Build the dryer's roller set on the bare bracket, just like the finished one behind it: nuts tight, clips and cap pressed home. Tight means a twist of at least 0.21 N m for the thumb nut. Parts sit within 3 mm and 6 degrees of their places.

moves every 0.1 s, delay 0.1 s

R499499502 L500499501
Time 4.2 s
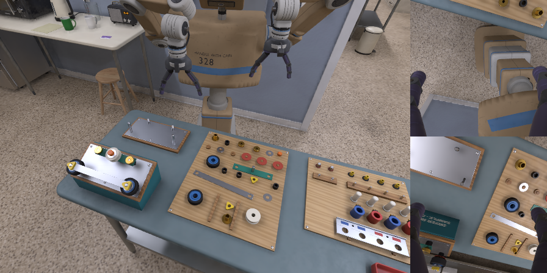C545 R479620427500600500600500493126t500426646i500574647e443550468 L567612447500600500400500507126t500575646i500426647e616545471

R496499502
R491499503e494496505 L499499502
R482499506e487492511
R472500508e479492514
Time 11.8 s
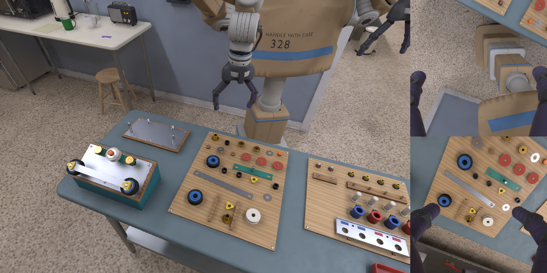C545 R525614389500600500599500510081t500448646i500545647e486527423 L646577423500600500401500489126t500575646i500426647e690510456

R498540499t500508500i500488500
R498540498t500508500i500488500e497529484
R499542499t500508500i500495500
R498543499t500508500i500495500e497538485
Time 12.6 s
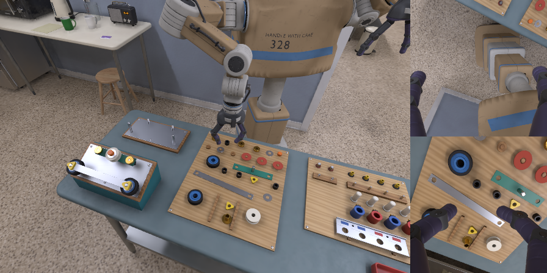C545 R523653386500600501599500510043t500468646i500528646e486553411 L646577423500600500401500489126t500575646i500426647e690510456

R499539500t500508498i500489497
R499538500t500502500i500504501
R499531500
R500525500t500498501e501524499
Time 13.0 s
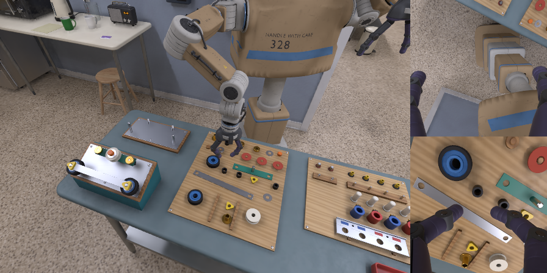C545 R523668386500600501599500510033t500473645i500523646e488565409 L646577423500600500401500489126t500575646i500426647e690510456

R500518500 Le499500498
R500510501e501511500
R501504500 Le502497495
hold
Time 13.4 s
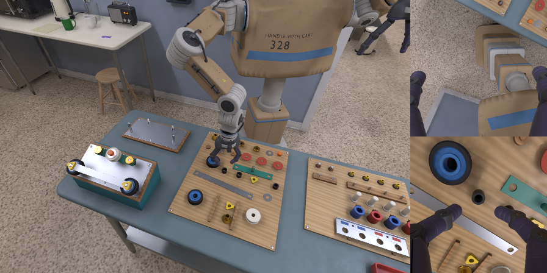C545 R522676386500600500599500510039t500472646i500527646e488571409 L646577423500600500401500489126t500575646i500426647e690510456

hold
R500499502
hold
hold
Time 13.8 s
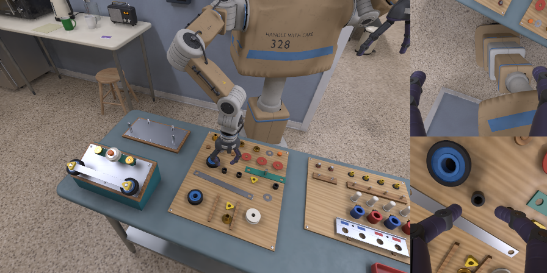C545 R523676385500600500599500510039t500472646i500527647e488571409 L646577423500600500401500489126t500575646i500426647e690510456

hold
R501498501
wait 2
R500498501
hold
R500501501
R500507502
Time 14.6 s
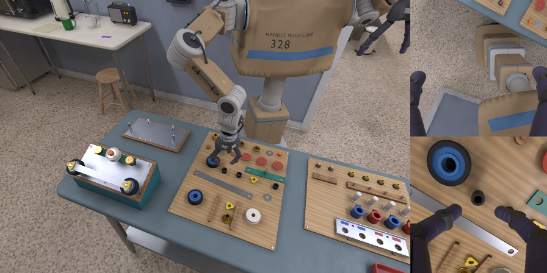C545 R523676385500600500599500510039t500472646i500527647e488571409 L646577423500600500401500489126t500575646i500426647e690510456

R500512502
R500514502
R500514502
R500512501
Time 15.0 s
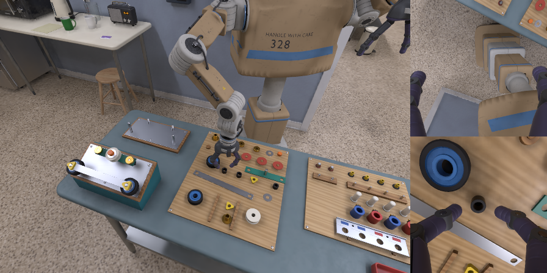C545 R523683386500600500599500510039t500472646i500527647e490575408 L646577423500600500401500489126t500575646i500426647e690510456

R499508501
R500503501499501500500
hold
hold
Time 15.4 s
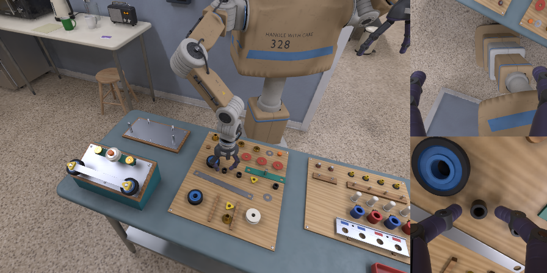C545 R522685385500600499600500510039t500472646i500527647e490577408 L646577423500600500401500489126t500575646i500426647e690510456

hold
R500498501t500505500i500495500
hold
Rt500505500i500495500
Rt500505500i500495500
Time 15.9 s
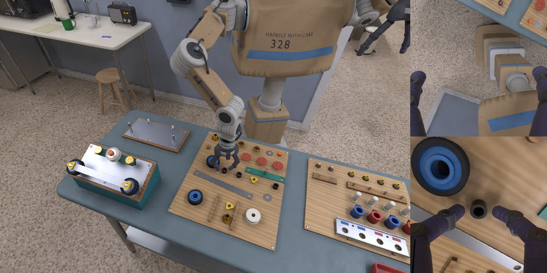C545 R522685385500600499600500510030t500476646i500523646e490577409 L646577423500600500401500489126t500575646i500426647e690510456

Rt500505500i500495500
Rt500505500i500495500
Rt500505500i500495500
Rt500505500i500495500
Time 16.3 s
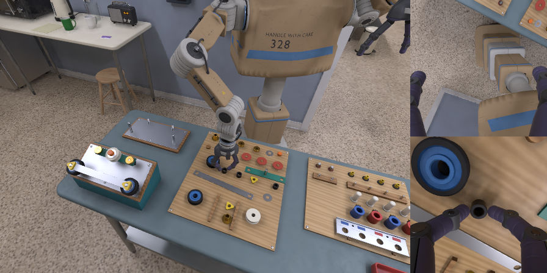C545 R522685385500600499600500510018t500483646i500517647e490577409 L646577423500600500401500489126t500575646i500426647e690510456

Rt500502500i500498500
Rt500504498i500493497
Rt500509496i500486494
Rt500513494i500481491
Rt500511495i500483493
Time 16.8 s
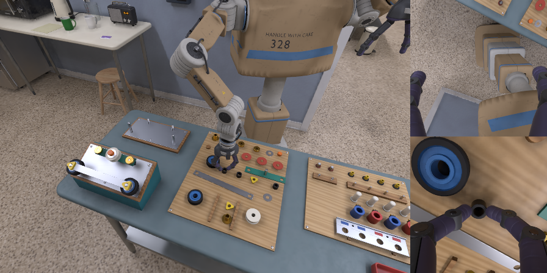C545 R522685385500600499600500510014t500485645i500515646e490577409 L646577423500600500401500489126t500575646i500426647e690510456

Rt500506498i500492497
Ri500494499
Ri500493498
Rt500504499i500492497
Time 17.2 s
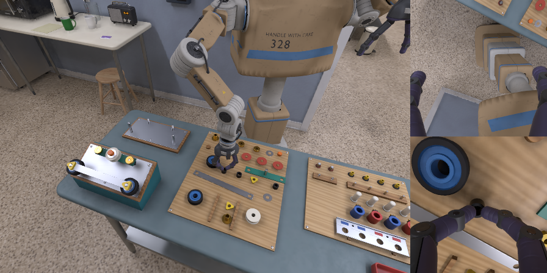C545 R523684385500600499600500510005t500488644i500510644e490577409 L646577423500600500401500489126t500575646i500426647e690510456

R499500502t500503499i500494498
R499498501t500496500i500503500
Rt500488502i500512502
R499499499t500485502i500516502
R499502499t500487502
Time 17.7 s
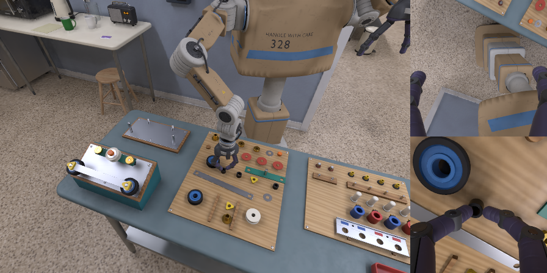C545 R522684385500600499600500510023t500479645i500519646e490576409 L646577423500600500401500489126t500575646i500426647e690510456

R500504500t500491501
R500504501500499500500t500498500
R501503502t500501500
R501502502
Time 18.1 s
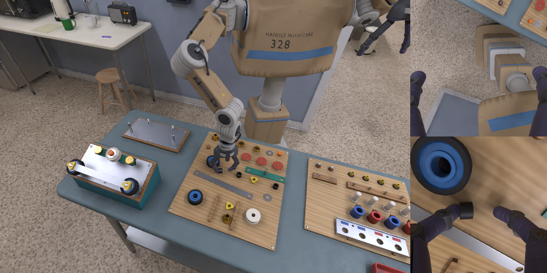C545 R522687385500600500599500510036t500473646i500526646e491578408 L646577423500600500401500489126t500575646i500426647e690510456

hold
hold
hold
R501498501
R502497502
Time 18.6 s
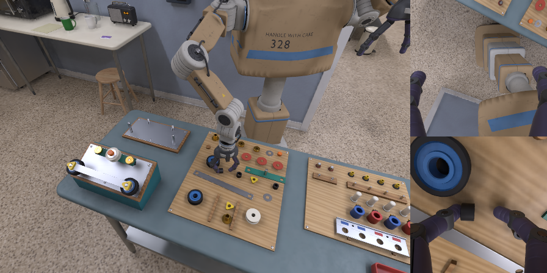C545 R522687385500600499599500510036t500473646i500526646e491578408 L646577423500600500401500489126t500575646i500426647e690510456

R502496502
R502496501
R502496501
R503496501
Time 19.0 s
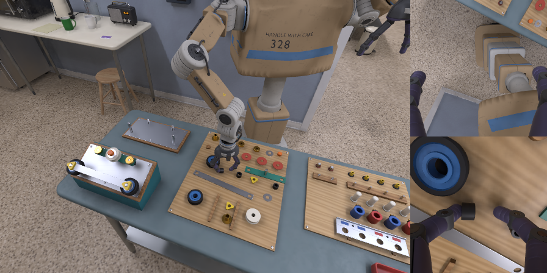C545 R523686385500600499599500510036t500473646i500526646e491578408 L646577423500600500401500489126t500575646i500426647e690510456

R503495501
R503496501
R503496501
R503496501
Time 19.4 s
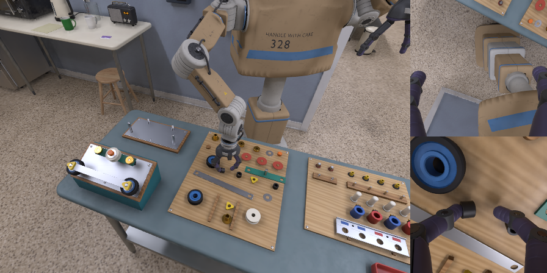C545 R524685385500600499599500510036t500473646i500526646e491577408 L646577423500600500401500489126t500575646i500426647e690510456

R504497502
R504497502
R503497502
R503497502
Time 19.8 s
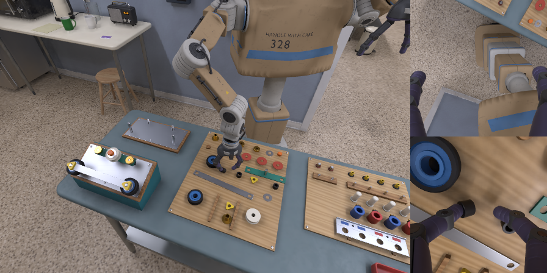C545 R526684385500600499599500510036t500473646i500526646e492577408 L646577423500600500401500489126t500575646i500426647e690510456

R503498502
R503498501
R503497501
R502496502
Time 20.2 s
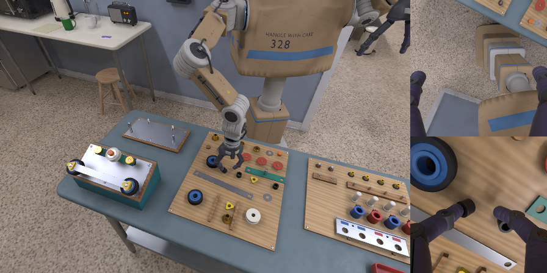C545 R527683385500600499599500510036t500473646i500526646e493577407 L646577423500600500401500489126t500575646i500426647e690510456

R500494502
R499492502
R497492501
R496492500
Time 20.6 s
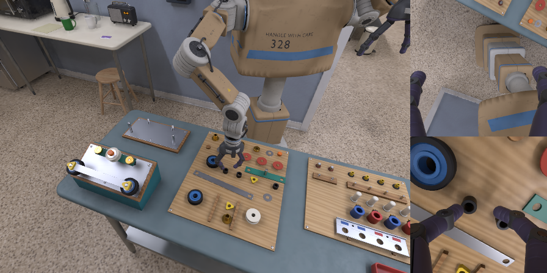C545 R526681385500600499599500510036t500473646i500526646e491575408 L646577423500600500401500489126t500575646i500426647e690510456

R497494501
hold
hold
R501499501
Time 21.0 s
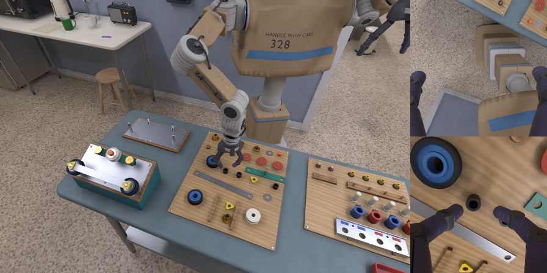C545 R525680385500600499599500510036t500473646i500526646e491574408 L646577423500600500401500489126t500575646i500426647e690510456

hold
R499500500
R497502499
R496505499
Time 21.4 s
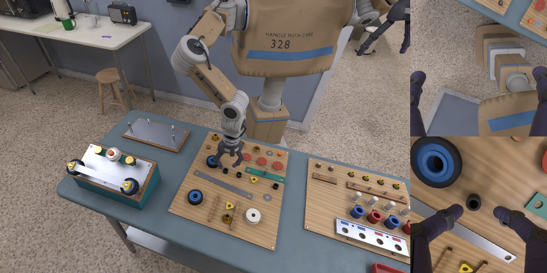C545 R525681385500600499599500510036t500473646i500526646e491575408 L646577423500600500401500489126t500575646i500426647e690510456

R496507499
R498509500
R500510501
R501508501
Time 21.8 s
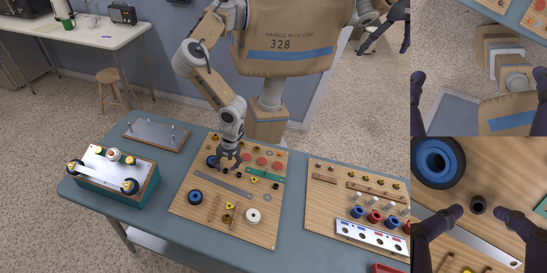C545 R524685384500600500599500510036t500473646i500526646e492578408 L646577423500600500401500489126t500575646i500426647e690510456

R500505500
R500503501
hold
hold
